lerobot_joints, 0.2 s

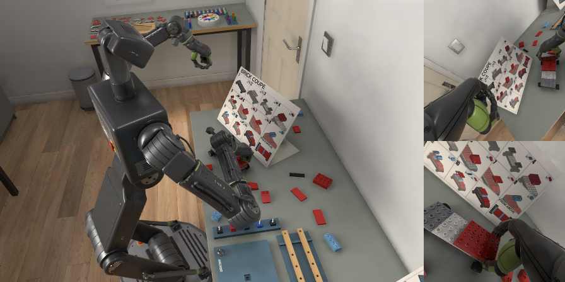R joints 34 36 -65 125 13 -89 67, 394 -95 63, 0 0 -100, 100 7 0, 57, tips 15 11 125, 23 83 125, 7 83 125, -10 42 56, -22 42 51. L joints 63 66 -37 113 89 -82 2, 445 269 324, 0 -1 -100, -77 64 -1, 0, tips 17 -42 106, 20 -51 108, 7 -45 64, -10 -42 57, -21 -42 52. Torso joints 466. Base. Camera -157 -867 1061, 35 65 -68, 85 -52 -5
{"right_j1.pos": 33.9, "right_j2.pos": 36.0, "right_j3.pos": -64.9, "right_j4.pos": 125.3, "right_j5.pos": 12.6, "right_j6.pos": -88.7, "right_j7.pos": 66.6, "right_grip.pos": 59, "right_thumb_x.pos": 15.1, "right_thumb_y.pos": 10.8, "right_thumb_z.pos": 124.6, "right_index_x.pos": 23.4, "right_index_y.pos": 82.7, "right_index_z.pos": 125.2, "right_middle_x.pos": 6.6, "right_middle_y.pos": 82.6, "right_middle_z.pos": 125.2, "right_ring_x.pos": -10.1, "right_ring_y.pos": 42.4, "right_ring_z.pos": 55.9, "right_little_x.pos": -22.1, "right_little_y.pos": 42.1, "right_little_z.pos": 50.7, "left_j1.pos": 62.6, "left_j2.pos": 66.2, "left_j3.pos": -36.7, "left_j4.pos": 113.4, "left_j5.pos": 89.4, "left_j6.pos": -82.3, "left_j7.pos": 2.1, "left_grip.pos": 0, "left_thumb_x.pos": 17.3, "left_thumb_y.pos": -42.0, "left_thumb_z.pos": 106.4, "left_index_x.pos": 19.5, "left_index_y.pos": -50.9, "left_index_z.pos": 107.6, "left_middle_x.pos": 6.8, "left_middle_y.pos": -44.6, "left_middle_z.pos": 64.2, "left_ring_x.pos": -9.7, "left_ring_y.pos": -42.3, "left_ring_z.pos": 57.0, "left_little_x.pos": -21.5, "left_little_y.pos": -41.5, "left_little_z.pos": 51.5, "t1.pos": 466.5, "forward.pos": 0.0, "left.pos": 0.0, "turn_left.pos": 0.0}

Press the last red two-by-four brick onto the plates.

{"right_j1.pos": 33.7, "right_j2.pos": 35.9, "right_j3.pos": -65.0, "right_j4.pos": 124.9, "right_j5.pos": 12.2, "right_j6.pos": -88.4, "right_j7.pos": 66.7, "right_grip.pos": 44, "right_thumb_x.pos": 19.5, "right_thumb_y.pos": 57.8, "right_thumb_z.pos": 109.4, "right_index_x.pos": 21.4, "right_index_y.pos": 57.1, "right_index_z.pos": 120.2, "right_middle_x.pos": 5.8, "right_middle_y.pos": 56.8, "right_middle_z.pos": 118.0, "right_ring_x.pos": -10.3, "right_ring_y.pos": 42.6, "right_ring_z.pos": 55.8, "right_little_x.pos": -21.7, "right_little_y.pos": 42.1, "right_little_z.pos": 50.6, "left_j1.pos": 62.6, "left_j2.pos": 66.2, "left_j3.pos": -36.7, "left_j4.pos": 113.4, "left_j5.pos": 89.4, "left_j6.pos": -82.4, "left_j7.pos": 2.1, "left_grip.pos": 0, "left_thumb_x.pos": 21.2, "left_thumb_y.pos": -62.0, "left_thumb_z.pos": 91.4, "left_index_x.pos": 23.4, "left_index_y.pos": -32.0, "left_index_z.pos": 92.6, "left_middle_x.pos": 6.8, "left_middle_y.pos": -44.6, "left_middle_z.pos": 64.3, "left_ring_x.pos": -9.8, "left_ring_y.pos": -42.3, "left_ring_z.pos": 57.0, "left_little_x.pos": -21.9, "left_little_y.pos": -41.5, "left_little_z.pos": 51.9, "t1.pos": 466.5, "forward.pos": -0.1, "left.pos": 0.0, "turn_left.pos": 0.0}
